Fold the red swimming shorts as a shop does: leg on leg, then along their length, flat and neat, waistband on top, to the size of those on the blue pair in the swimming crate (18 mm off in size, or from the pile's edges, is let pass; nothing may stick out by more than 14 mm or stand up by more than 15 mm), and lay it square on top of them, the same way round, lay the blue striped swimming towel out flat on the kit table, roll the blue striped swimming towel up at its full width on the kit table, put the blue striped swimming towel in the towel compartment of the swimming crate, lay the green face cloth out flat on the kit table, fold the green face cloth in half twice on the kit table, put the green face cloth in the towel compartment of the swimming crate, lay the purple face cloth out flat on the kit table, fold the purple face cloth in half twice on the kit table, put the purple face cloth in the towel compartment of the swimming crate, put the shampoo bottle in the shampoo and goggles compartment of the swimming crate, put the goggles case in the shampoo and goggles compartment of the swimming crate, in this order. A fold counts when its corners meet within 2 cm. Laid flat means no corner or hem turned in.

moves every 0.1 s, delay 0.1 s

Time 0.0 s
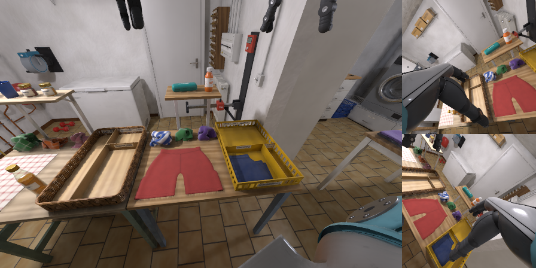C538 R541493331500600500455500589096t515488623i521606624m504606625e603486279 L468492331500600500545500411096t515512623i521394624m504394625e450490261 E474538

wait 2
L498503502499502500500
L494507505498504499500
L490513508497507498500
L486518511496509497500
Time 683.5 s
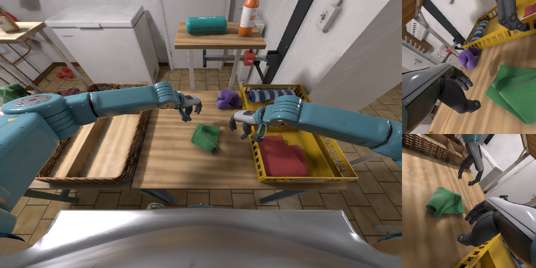C557 R537611329502600495446505584037t515521625i521573625m504573625e616555278 L487616356502600505436505424038t515480624i521427625m504427625e411555299 E500557

R498500500496517498500 L472488497496517502500e481480496
R496502500496515499500m500499500 L481492498497516502500e490488497
R495504500496514500500 L490496499498510501500e496494499
R494504501496515500500 L497499500
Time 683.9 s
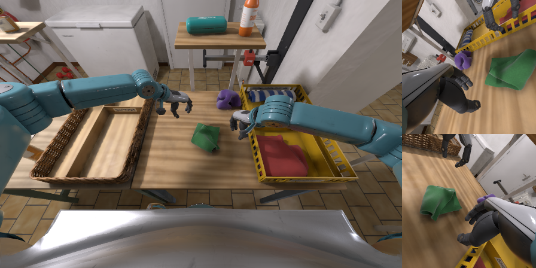C557 R536612328503599489468511594037t515521625i521572625m504573625e611558282 L477611354500600501419501441039t515480624i521426625m504426625e402546297 E500557

R493506501496515500500e487505511
R492506501496514500500t500501500 L501500500500500500500
R492507500496514500500i500499500
R492508500496515499500
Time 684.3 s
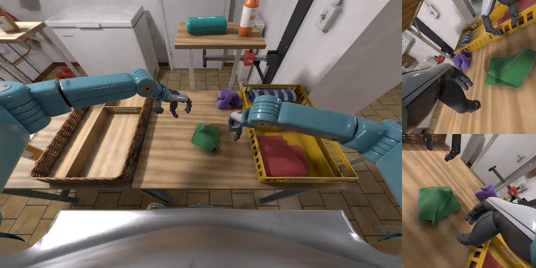C557 R533614328499598483488517598036t515521625i521572625m504572625e606560286 L476611354500600500419500442039t515480624i521426625m504426625e402546297 E500557

R491508501496515499500 L500500500
R491507501496514500500t500501500
R492507500496514500500m500499500
R492507500496515500500
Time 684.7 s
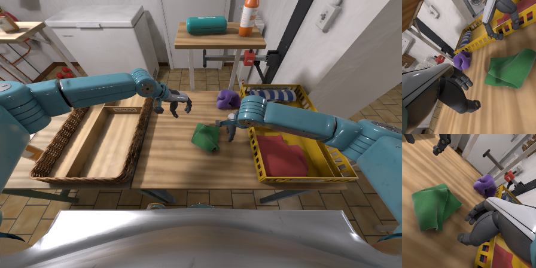C557 R529617328495597477510523597035t516522625i521571625m504572625e599564290 L476611354500600500419500442039t515480624i521426625m504426625e402546297 E500557

R493506500496515500500
R495505500497514500500
R497504501497514500500
R498502501496514500500
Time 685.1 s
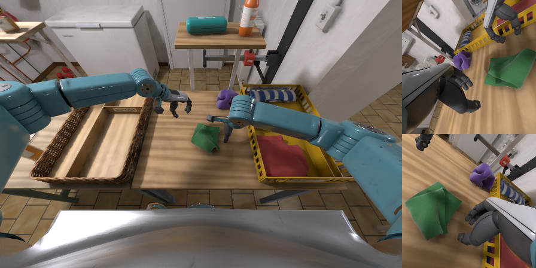C557 R526620328489596473533529590034t516522625i521571625m504571625e592568292 L476611354500600500419500442039t515480624i521426625m504426625e402546298 E500557

R499501500
R499501500499503500500
R500500500
hold
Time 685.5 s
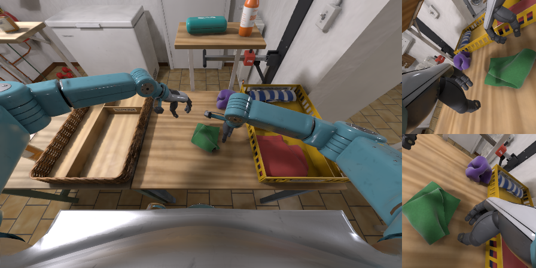C557 R525620328487595472540531586034t516522625i521571625m504571625e590569292 L476611354500600500419500442039t515480624i521426625m504426625e402546298 E500557

hold
hold
R489500495505505497500t500499500i500501500m500501500
R477500489510509493500t500498500i500502500m500502500e473507508
R472501487512511492500e464509509
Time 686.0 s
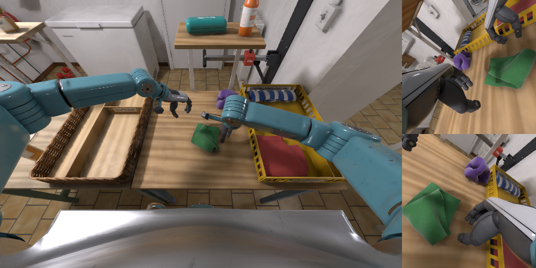C557 R523620327488597477545526586035t516522625i521572625m504572625e588570293 L476611354500600500419500442039t515480624i521426625m504426625e401546297 E500557

R476502489512512492500t500498500i500502500m500502500e464510506
R481503490512512492500t500498500i500502500m500502500e466507505
R486503492512511493500e470491512
R491507495508507495500e480484514
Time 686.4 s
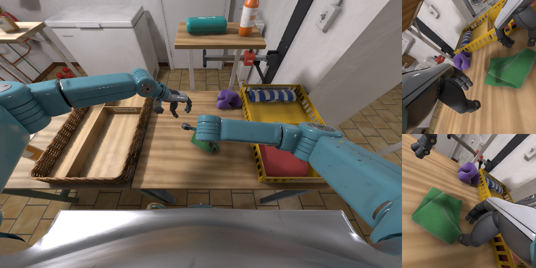C557 R514621323497600495561505579040t515520625i521575625m504574625e573573296 L476611354500600500419500442039t515480624i521426625m504426625e401546297 E500557

R495512498e490489509
R497518498e495499502
R498520498
R499518499
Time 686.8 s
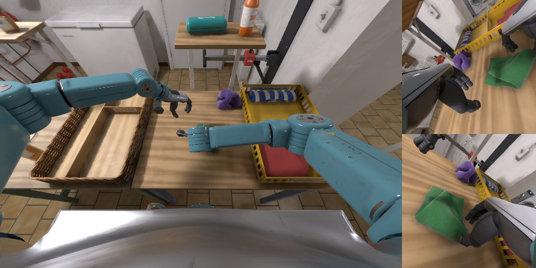C557 R512628322500600500564499577041t515519625i521575625m504575625e567570299 L476611354500600500419500442039t515480624i521426625m504426625e401546297 E500557

R499513499
R499507500
hold
hold
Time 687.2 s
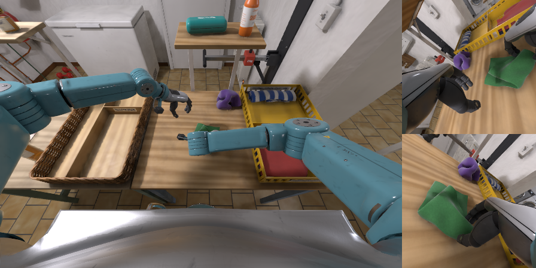C557 R511631322500600500564500577041t515519625i521575625m504575625e566571298 L476611354500600500419500442039t515480624i521426625m504426625e402546297 E500557

Rt500504500i500497500m500497500
Rt500506500i500495500m500495500
Rt500506500m500495500
Rt500505500i500495500m500495500
Rt500505500i500495500m500495500
Rt500505500i500495500m500495500
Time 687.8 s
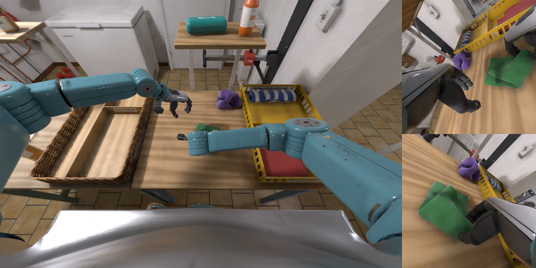C557 R511631322500600500564500577029t515525625i521570625m504569625e566572298 L476611354500600500419500442039t515480624i521426625m504426625e402546297 E500557

Rt500505500i500495500m500495500
Rt500505500i500495500m500495500
Rt500505500i500495500m500495500
Rt499505500i500495500m500495500
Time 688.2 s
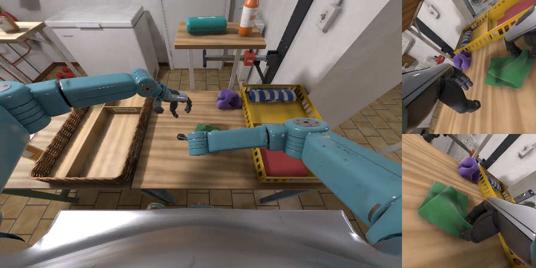C557 R511631322500600500564500577017t516531625i521563625m504563626e566571298 L476611354500600500419500442039t515480624i521426625m504426625e402546297 E500557

Rt499505500i500495500m500494500
Rt500506500i500494500m500494500
Rt500507499i500494499m500494499
Rt500508499i500493499m500494499
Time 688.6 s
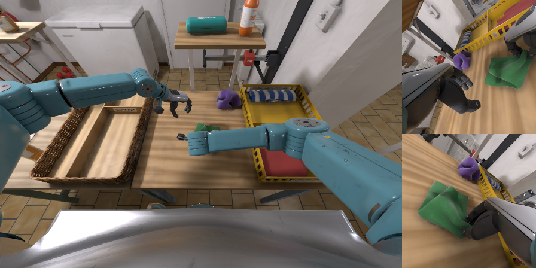C557 R511631322500600500564500577007t515535625i521558626m504557626e566571298 L476611354500600500419500442039t515480624i521426625m504426625e402546297 E500557

Rt500504499i500492499m500493499
Ri500498499
Rm500493499
Rt500512497i499493498m500497498
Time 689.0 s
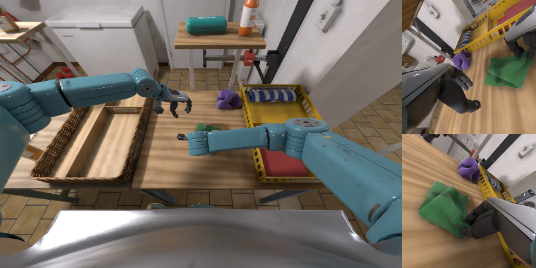C557 R511631322500600500564500577005t516534626i522555626m504552626e566571298 L476611354500600500419500442039t515480624i521426625m504426625e402546297 E500557

Rt501519494i499487496m500495496
Rt501525491i499483494m501493495
Rm501493496
Ri498485494
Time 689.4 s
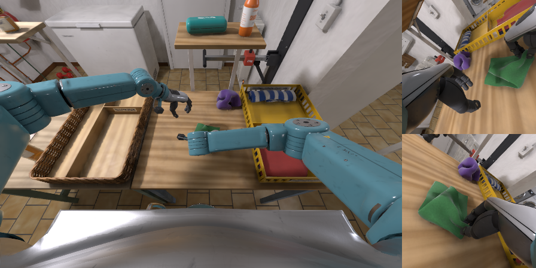C557 R511631322500600500564500577002t516537626i522554626m504552626e566571298 L476611354500600500419500442039t515480624i521426625m504426625e402546297 E500557

Rt501524491
R500499500
R501495500502498499500
R501491501503497498500
R501490502504496497500
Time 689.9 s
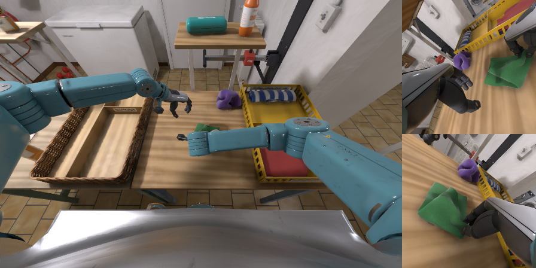C557 R512630322501600502563498578001t516537626i522554626m504552626e567571298 L476611354500600500419500442039t515480624i521426625m504426625e402546297 E500557

R501492504504496496500
R502495507505495496500
R503496510506494496500
R504497512507493496500
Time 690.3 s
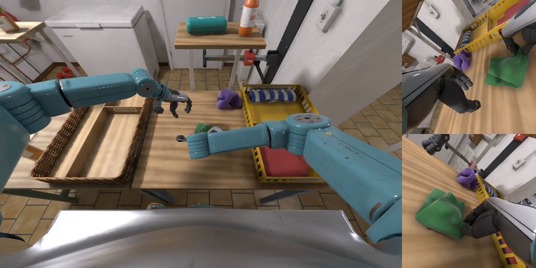C557 R512627325506599509557489581001t516537625i522555626m504552626e566569299 L476611354500600500419500442039t515480624i521426625m504426625e402546297 E500557

R503498513507493496500
R503499511506493496500
R502499508505493496500
R501499504504496498500e499495503
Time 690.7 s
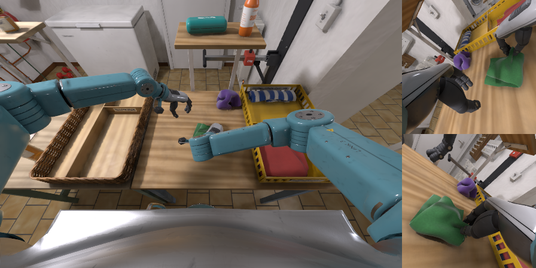C557 R514626330511598519547478585001t516537625i522555626m504552626e567567301 L476611354500600500419500442039t515480624i521426625m504426625e402546297 E500557

R500500501
R500500500500500500500
hold
hold
R498499502505499498500
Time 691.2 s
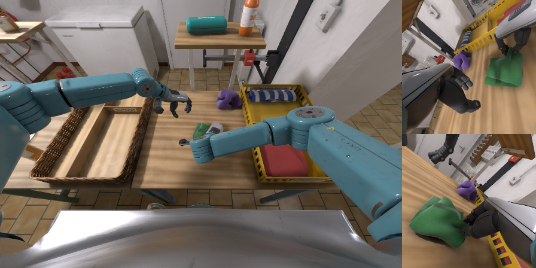C557 R514626330511597521545476586001t516538625i522555626m504552626e567565301 L476611354500600500419500442039t515480624i521426625m504426625e401546297 E500557

R496499505511497495500
R496499506513496494500
R497499505513496494500
R497500504513497494500
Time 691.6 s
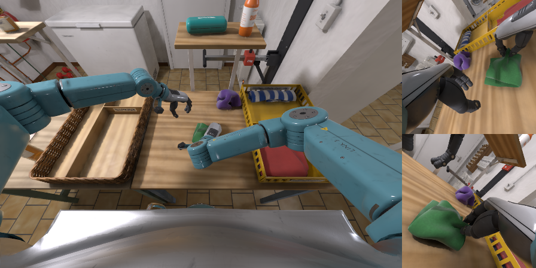C557 R513625333516593534540463584001t516538625i522555627m504552626e564566301 L476611354500600500419500442039t515480624i521426625m504426625e402546297 E500557

R497501502513497494500e484502499
R496502500513496494500e478493503
R496502499512496494500e464476509
R499502500508498496500e469479507
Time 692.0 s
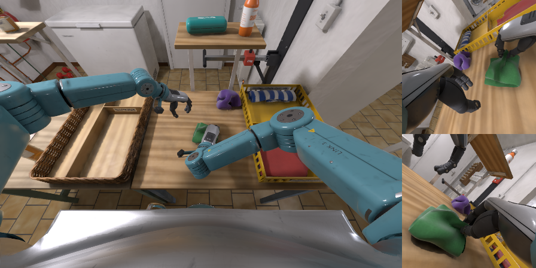C557 R512625334521583551532444577001t516538625i522555627m504552626e557566301 L476611354500600500419500442039t515480624i521426625m504426625e401546297 E500557

R500503500504500498500
R500508498501501499500
R499511496501500499500
R499510497
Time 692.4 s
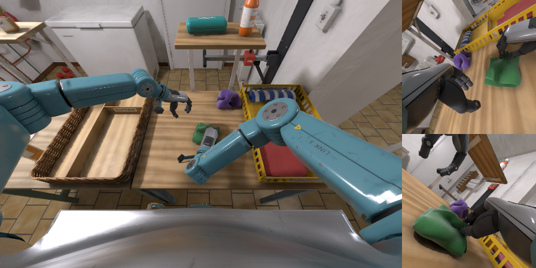C557 R511627334523578558529437572001t516538625i522555627m504552626e548562302 L476611354500600500419500442039t515480624i521426625m504426625e401546297 E500557

R499507497501500500500e495504497
R500504499
hold
hold
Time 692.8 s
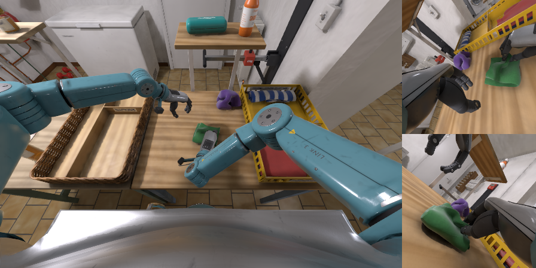C557 R511630333524577560528436571000t516538625i522555627m504552626e546564301 L476611354500600500419500442039t515480624i521426625m504426625e402546298 E500557

hold
R501498501t501520492i498486494m500494496
R502496503t500513496i498491496m500497498
R502496504t499499498i499501498m500505499
R502496505t499500500i500499499m500502500e506501501
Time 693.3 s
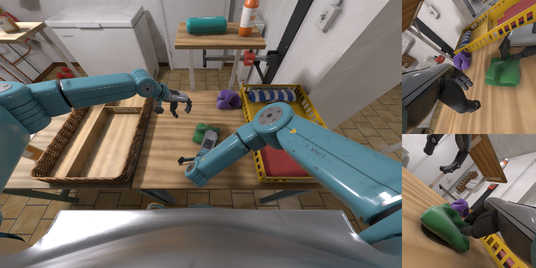C557 R512629334523577559528436571002t516539625i521557627m504554626e547563302 L476611354500600500419500442039t515480624i521426625m504426625e402546298 E500557

R502495505t499494500i500504499m500507500e507501501
R502494504t499497499i500502499m500504499e506500501
R501489503499500500500t499492499i500508499m501509499e503490505
R500483501497501501500t500498499i500501500m500501500e501481508
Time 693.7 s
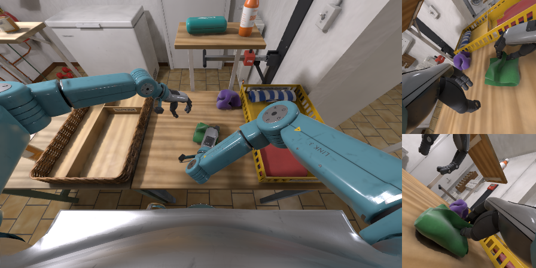C557 R512627336524577559528436572011t515534624i521560625m504560625e550562303 L476611354500600500419500442039t515480624i521426625m504426625e402546298 E500557

R500480500496501502500t500495500i500505500m500505500e502478509
R500481499495500502500t501491500i500508500m500508500e506479508
R505486500494493501500i500509500m500509500e519483508
R511492501494486500500t500494500e533485507
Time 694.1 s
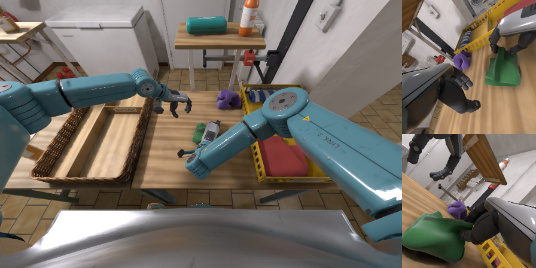C557 R512620336522581555530441575023t515528624i521566625m504566625e551555306 L476611354500600500419500442039t515480624i521426625m504426625e402546298 E500557

R520496502493483500500e545485504
R525496502493483501500e553483500
R530497502493482501500e561484494
R533498502494482501500e565485487
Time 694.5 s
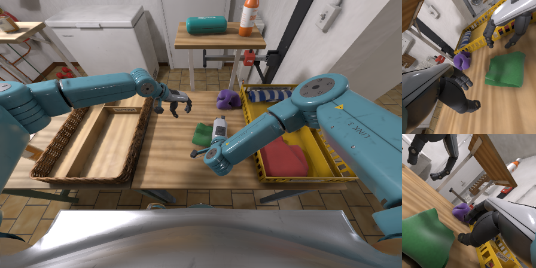C557 R519617336510586550512449585035t515522624i521572625m504572625e568548307 L476611354500600500419501442039t515480624i521426625m504426625e401546297 E500557

R533498502494482501500e564483481
R530498502493483501500e560483476
R525498502493483500500e553484473
R519499502494482500500e545487472
